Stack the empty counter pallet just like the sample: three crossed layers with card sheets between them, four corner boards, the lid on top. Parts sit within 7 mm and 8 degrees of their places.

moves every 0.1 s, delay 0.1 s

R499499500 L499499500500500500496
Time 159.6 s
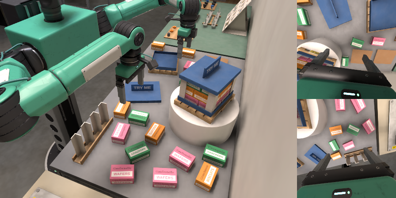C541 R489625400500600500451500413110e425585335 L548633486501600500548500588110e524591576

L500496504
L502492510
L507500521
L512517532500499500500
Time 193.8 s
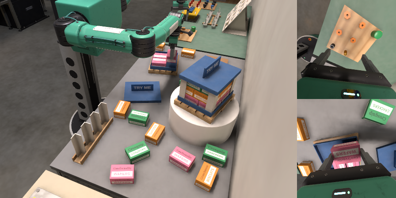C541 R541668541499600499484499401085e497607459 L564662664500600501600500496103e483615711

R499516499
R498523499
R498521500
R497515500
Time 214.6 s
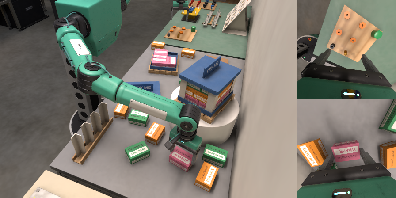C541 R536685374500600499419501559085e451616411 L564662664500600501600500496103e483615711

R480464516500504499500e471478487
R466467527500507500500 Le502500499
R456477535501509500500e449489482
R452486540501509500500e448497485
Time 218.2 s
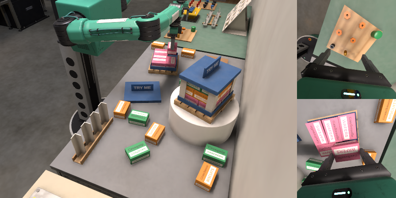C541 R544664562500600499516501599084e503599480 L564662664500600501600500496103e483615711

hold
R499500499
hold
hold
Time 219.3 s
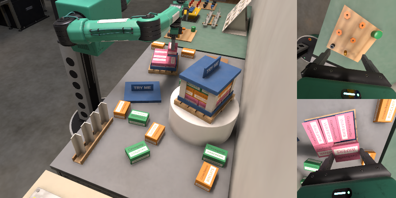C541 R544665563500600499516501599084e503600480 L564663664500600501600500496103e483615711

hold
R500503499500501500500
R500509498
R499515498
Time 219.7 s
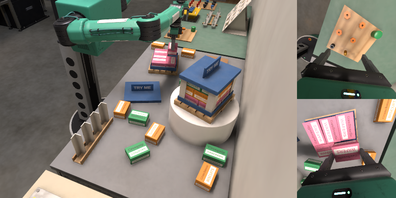C541 R544665563500600499516501599084e503600480 L564662664500600501600500496103e483615711

R499518499
R498517499
R497513499
R496509498
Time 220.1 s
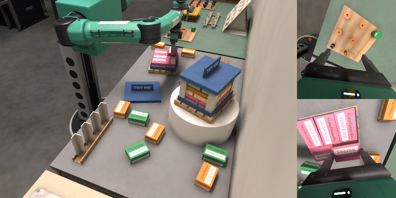C541 R544673562500600499517501599084e503604480 L564662664500600501600500496103e483615711

R497505498
hold
hold
hold
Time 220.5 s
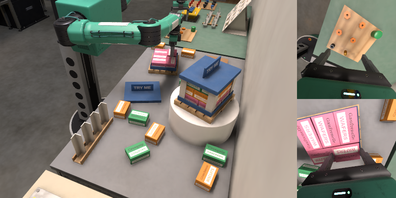C541 R544676562500600499517501599084e504606480 L564662664500600501600500496103e483615711

R499499499501500500519 L499499499500500500460
L499499499500500500460
L498498499500500500460
L498498500500500500460
L499499500500500500464
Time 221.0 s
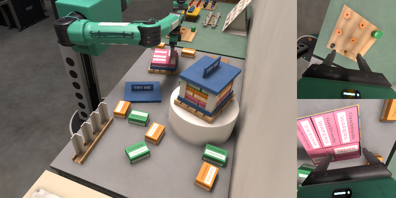C541 R544676562500600500517500599103e503606479 L564662664500600501600500495062e483615711

hold
hold
hold
R500494496 L499494495
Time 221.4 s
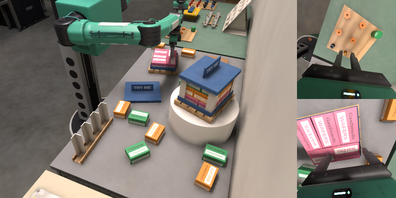C541 R544676562500600500517500599103e503606479 L564663664500600501600500495026e483615711

R504486489500498500500 L502486488
R512486476500492499500 L507486474500501499500
R520494461500484499500 L512494458500503500500
R525501451500478500500 L516503447500504500500
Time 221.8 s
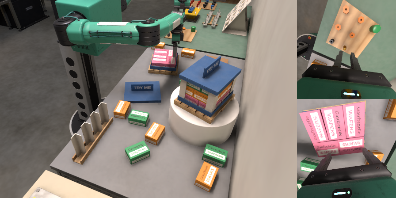C541 R547672555501600499508501600103e502604475 L566659656501600501600499494026e488614710

R527505447500476500500 L518507444500505500500
R527506447500475499500 L517508444500505500500
R527506447500475499500 L516508444500505500500
R527507447500475499500 L516509443500505500500e545494468
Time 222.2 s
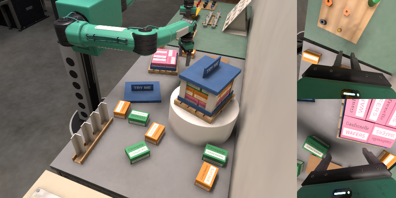C541 R559674531501600500471501596103e499607463 L574662632500600501599500487026e507611701

R528508447500474499500 L517509443499504499500e543493465
R528507447500474499500 L517508443499504499500
R527507447500475500500 L517508444500505500500
R526507448499476499500 L517508443500505500500
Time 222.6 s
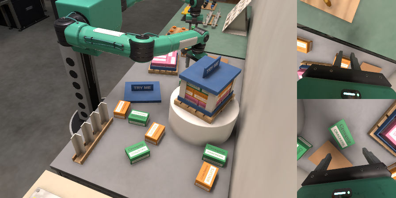C541 R572678508501600500437500578103e495610455 L582667606500600501598500480026e526609685

R524507452499477499500 L517509443499504499500
R521507458500479499500 L517509444499504499500e532502451
R518507465500482499500 L517509444499505499500e530500447
R514507472500487499500 L517508444500505499500
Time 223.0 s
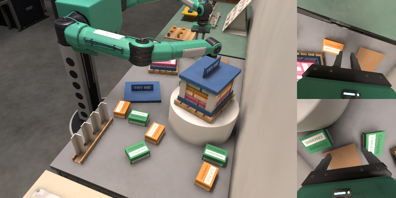C541 R582681488500600500415500553103e495614454 L590671581500600501596500473026e541609665

R509508480499491500500 L517508443500505499500
R505507488499495500500 L518508443499505500500
R501506495500498499500 L518509444499504500500
R499506498 L517510445500504499500e512506440
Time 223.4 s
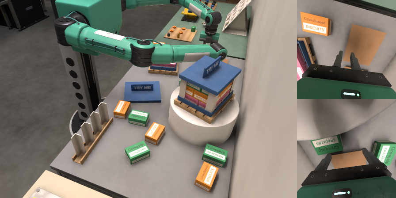C541 R586684480501600500409501542103e496616457 L597675556500600500594500466026e551611641

L516510448500504499500e507505441
L515509454499504499500
L514508462499503499500
L511508470500502499500
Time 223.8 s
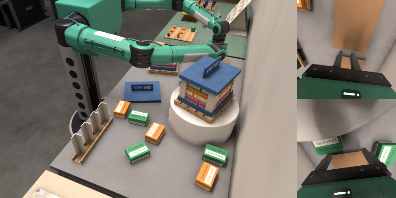C541 R586684480503600499409503542103e495617456 L604680534500600500592500461026e554614616

L507509479500502499500
L504509488
L502506496
L501502499
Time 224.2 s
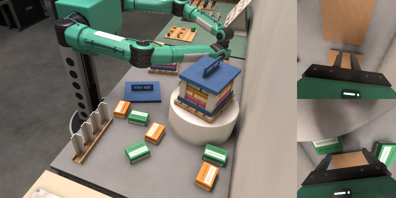C541 R586684480503600499409503542103e495617456 L606684526500600500591500459026e553617603

L500500500
hold
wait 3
L499500501
hold
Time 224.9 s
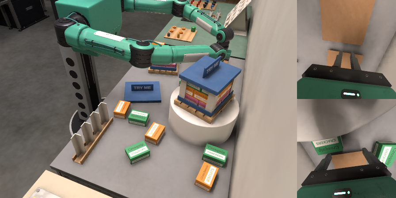C541 R586684480503600499409503542103e495617456 L607684526501600500591499459026e553618603

L500500501
hold
hold
hold
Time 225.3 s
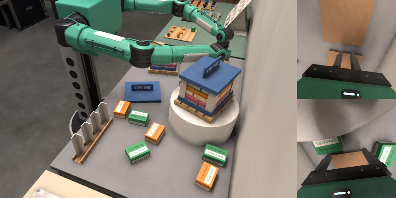C541 R586684480503600499409503542103e495617456 L607684527501600500591499459026e553618603

R497514500501500503460 L500509500
R496523501500500504460 L500518501
R495529502501501505460 L501521500
R493533505502501506460 L501517499
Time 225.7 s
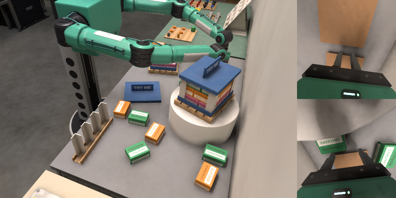C541 R587686480503600497409504542066e496617457 L607689527501600500591499459026e553620603

R498515503502500503466 L499508498
R498499505501500501500 L496499498500500500500
R497498506 L495496497
R500498506 L496499495
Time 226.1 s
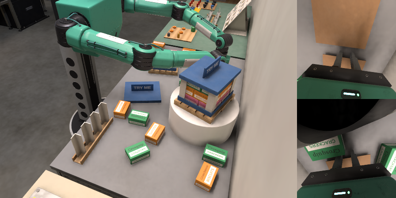C541 R586693481499600499409500542026e497622459 L607693526500600500591500459026e553622602

L496500494
R500499506 Le499498492
hold
hold
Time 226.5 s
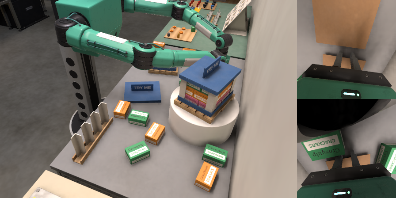C541 R586693481498600499409499542026e497622461 L607693526501600501591500459026e552622601

R500489508 L494490493
R499480511 L492480493
R493470516501498499500 L484471499498499500500
R484466522502497499500 L473467506498498501500
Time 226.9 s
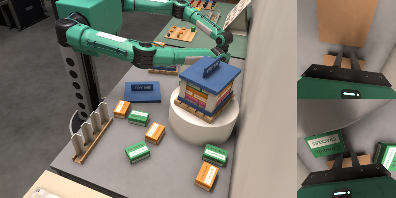C541 R586689481498600498409499542026e497620460 L606688526501600502591500460026e553619602

R475469529502496499500 L463470513498497501500
R469475533502496499500e492484484 L456477518498496501500e501488541
R466482536502495499500e493486487 L453484521498496501500e499490542
R464486537502495500500 L452488522498496501500e496495541
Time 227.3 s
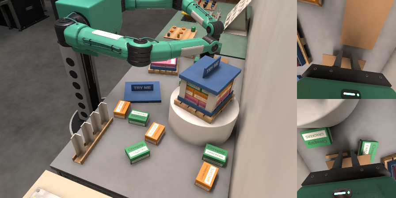C541 R575678490499600497407500537026e493612451 L592677536502600502594499465026e554612618

R464490537502495500500 L452491522498497502500e495498537
R463491537503495500500 L452492523497497502500e493497537
R463492537503495499500 L452493523497496501500e492497534
R462492537502495499500 L451493523498496501500e491500532
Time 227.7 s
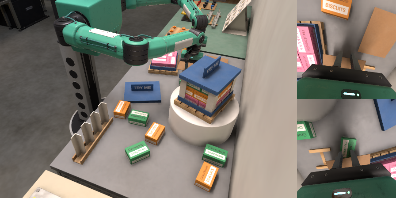C541 R559675503498600497405499530026e489607445 L574675550501600502596499471026e552609637

R463492536502495500500 L452492523498496502500e490498530
R463493537503495500500 L452493523498496502500
R463493536503495500500 L453494523498496501500
R463492535502495499500 L454494522498496501500
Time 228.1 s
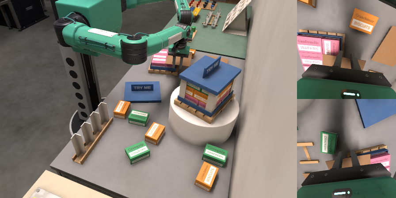C541 R544673516498600497403499524026e488605444 L555672563501600502597499478026e547608653

R466493533502496499500 L458495519498496501500
R470495530503496500500 L463496516498497501500
R476497525503497500500 L471497511497498501500e491500515
R481499521503498500500 L478499507497498501500e493499511
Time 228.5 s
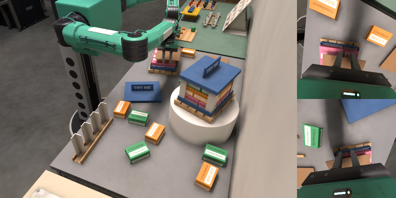C541 R530671526499600497402499518026e489604446 L539671574501600502599499483026e541609665

R489500515 L486500501
R495501510 L493501496
R498501508 L497501493
hold
